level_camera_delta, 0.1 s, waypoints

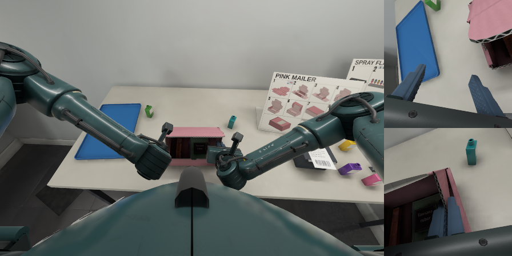R 108 491 328, 2 55 84, 99 9 -9, 2. L -155 439 277, -35 71 61, 65 65 -38, 70. Base. Head 0 50. Camera 598, 0 77 64, 100 0 0

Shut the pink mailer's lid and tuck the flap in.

R500500500499500500498 L503449526458554504500 B500499500 E501500
